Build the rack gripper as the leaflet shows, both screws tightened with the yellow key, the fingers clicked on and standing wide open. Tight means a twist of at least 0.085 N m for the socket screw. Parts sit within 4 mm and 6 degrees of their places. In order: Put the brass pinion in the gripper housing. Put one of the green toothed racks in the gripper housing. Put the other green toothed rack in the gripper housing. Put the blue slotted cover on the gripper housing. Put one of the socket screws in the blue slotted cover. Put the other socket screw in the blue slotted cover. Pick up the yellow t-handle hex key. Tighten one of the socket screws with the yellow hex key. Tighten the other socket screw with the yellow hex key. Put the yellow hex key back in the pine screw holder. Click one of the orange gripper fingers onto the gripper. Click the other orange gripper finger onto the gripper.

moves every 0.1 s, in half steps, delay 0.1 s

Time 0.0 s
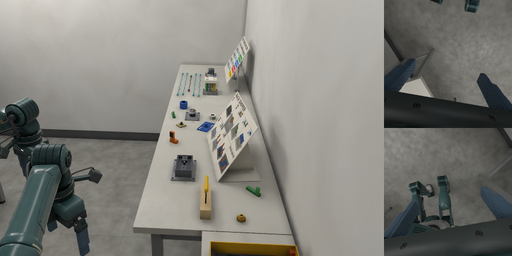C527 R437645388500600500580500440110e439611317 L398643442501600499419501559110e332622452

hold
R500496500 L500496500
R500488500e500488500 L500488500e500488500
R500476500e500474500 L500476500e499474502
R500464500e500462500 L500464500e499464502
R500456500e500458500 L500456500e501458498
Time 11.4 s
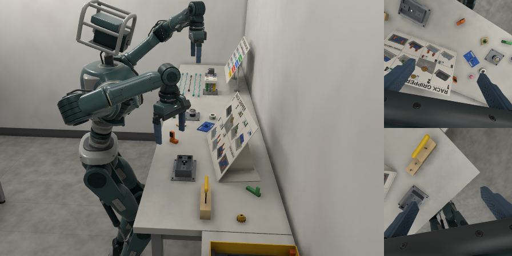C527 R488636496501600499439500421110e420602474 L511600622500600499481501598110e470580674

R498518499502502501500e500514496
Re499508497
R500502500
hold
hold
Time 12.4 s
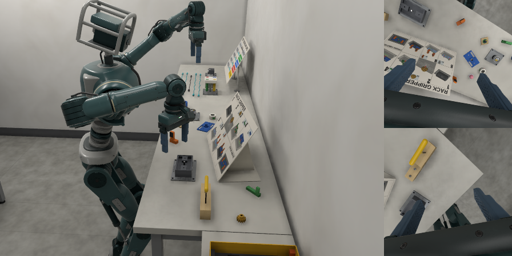C527 R493644494499600501434500425083e422602474 L511600622500600499481501598110e470580674

R583556477500512500461
R589560476498514499500
R589564476498514499500
R589566479499514497500
R591568480499516497500
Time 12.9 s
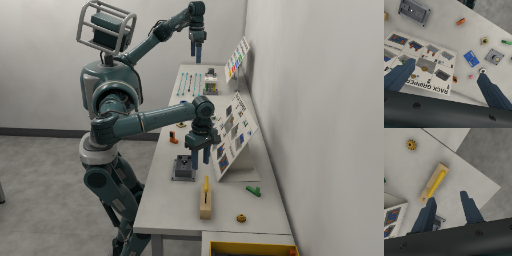C527 R516660487499600501426499433040e443615471 L511600622500600499481501598110e470580674

R590570481498516499500e588610525
R588572485498514499500
R585576490498514499500
R579584495498514499500
R573590501499514497500
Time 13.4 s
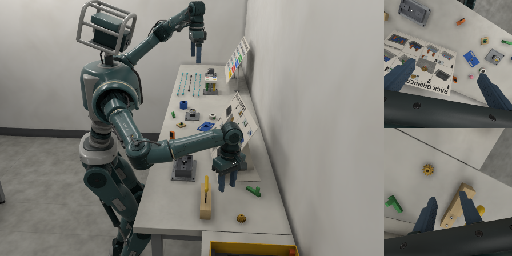C527 R540681483499600501417499444040e466641478 L511600622500600499481501598110e470580674

R563590505499512497500
R547580504498510499500
R533566504
R519548503498504496500
R507530500
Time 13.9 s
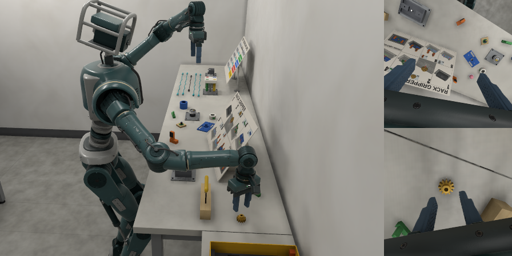C527 R553702484499600501412499452040e479651489 L511600622500600499481501598110e470580674

R501514498
R500504500500500500500
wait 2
R500500500
R501508498
R502516497
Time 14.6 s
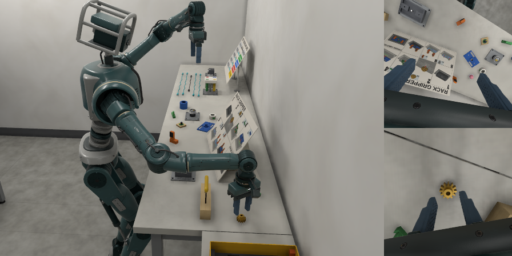C527 R553705484500600500412500453040e479652490 L511600622500600499481501598110e470580674

R502520497
R501518498500498500500
R500516500
R499512502500500500460
hold
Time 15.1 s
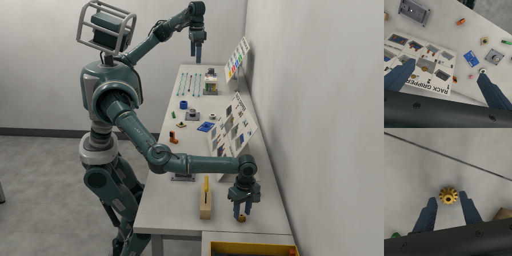C527 R553710484500600500412500452040e480654491 L511600622500600499481501598110e470580674

hold
hold
hold
hold
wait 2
R500486500
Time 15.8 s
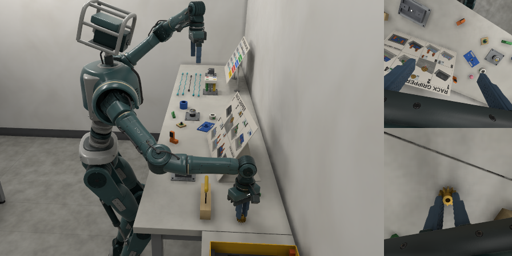C527 R553711484500600500412500452017e480654491 L511600622500600499481501598110e470580674

R499468502
R490450515500494500500
R477442533502484501500
R456444558502474501500
R441454581500464500500
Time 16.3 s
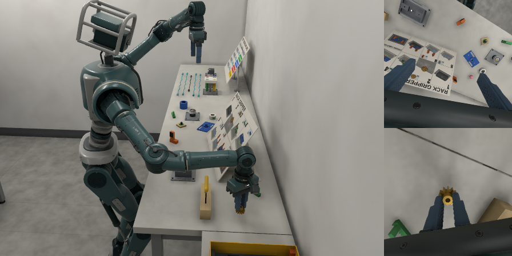C527 R551701487500600500415500447017e477651488 L511600622500600499481501598110e470580674

R433470595500456500500
R430484600501454503500
R427492603501454503500
R428494606502454501500
R428494606502454501500
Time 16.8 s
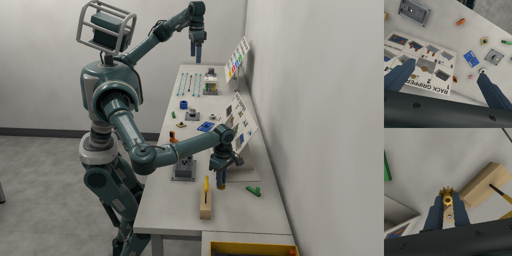C527 R534693512500600499442499419017e467647480 L511600622500600499481501598110e470580674

R427494603501454503500
R429492602501454503500
R430490600502454501500
R430492603502454501500e532526528
R430494603502456501500e546514536
